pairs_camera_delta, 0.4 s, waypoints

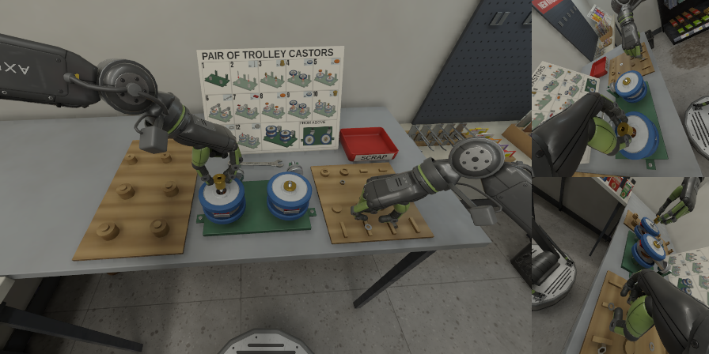R 242 100 519, 0 67 74, -99 -8 7, 12, tips 17 28 106, 18 66 108, 6 43 74, -10 40 66, -21 39 59. L -92 -1 461, -3 71 70, -91 27 -31, 20, tips 15 -25 125, 24 -59 125, 6 -61 125, -10 -43 56, -22 -42 51. Base. Head 0 48. Camera 489, 0 -67 -75

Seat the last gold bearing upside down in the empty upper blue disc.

R: position x=+0 y=+0 z=+0 rotation rx=-0.1 ry=-0.4 rz=+0.2 grip=+1 thumb thumb_x=+0 thumb_y=+0 thumb_z=+0 index index_x=-1 index_y=+0 index_z=+0 middle middle_x=+0 middle_y=+0 middle_z=+0 ring ring_x=+0 ring_y=+0 ring_z=-1 little little_x=+0 little_y=+0 little_z=-1 | L: position x=+0 y=+2 z=+2 rotation rx=+0.2 ry=+0.4 rz=+0.3 grip=-15 thumb thumb_x=+1 thumb_y=-12 thumb_z=-3 index index_x=-1 index_y=+7 index_z=-2 middle middle_x=+1 middle_y=+4 middle_z=-2 ring ring_x=+1 ring_y=+1 ring_z=+0 little little_x=+0 little_y=+0 little_z=+0 | base forward=+0 left=+0 turn_left=+0.0 | head pan=+0.2 tilt=-0.1
